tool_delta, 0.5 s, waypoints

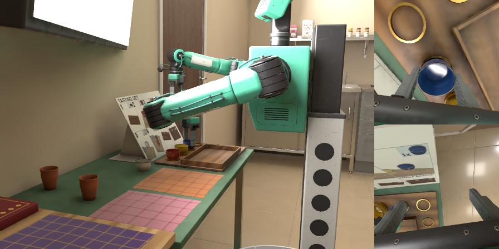R -54 190 1852, 0 100 0, 28 0 96, 110. L 13 374 1651, 1 100 0, 47 0 -88, 58. Base. Camera 423, 0 17 98, 100 -1 0

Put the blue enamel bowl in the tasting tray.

R500500500500500500500 L500500503500500500520
